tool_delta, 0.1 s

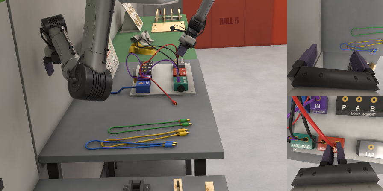R 160 521 1994, -54 84 -11, -20 0 98, 13. L -313 391 1343, 2 97 24, 99 1 -14, 94. Base. Camera 665, -2 35 94, 100 6 0

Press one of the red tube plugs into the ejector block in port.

R480502528500500500487 L500500500 B500500500
